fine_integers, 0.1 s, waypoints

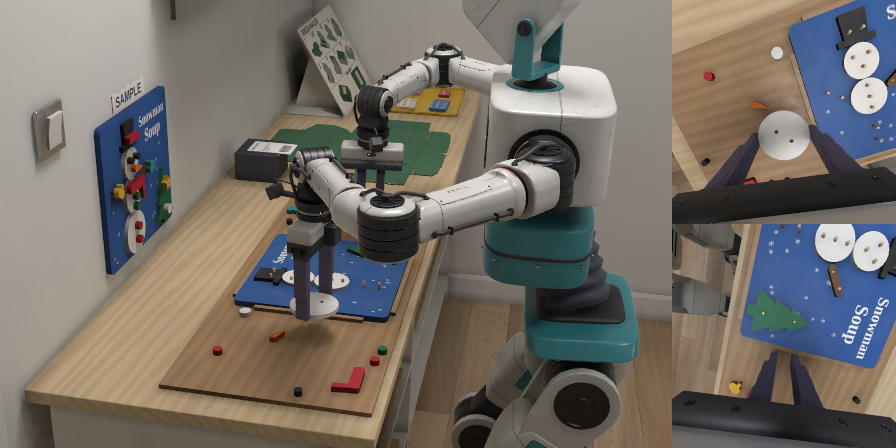R 384 -193 876, 1 1 -100, 100 7 1, 23. L 427 203 876, 0 0 -100, -23 -97 0, 87. Base. Camera 132 1714 1701, 15 -90 -40, -98 -17 1
38432,-19319,87589,21354,22979,184,2290,42740,20267,87580,-31170,3662,-21,8658,0,0,0

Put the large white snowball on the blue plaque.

35942,-25076,87489,23418,20974,27,2290,39876,14529,87480,-30556,7168,-26,7676,87,0,7
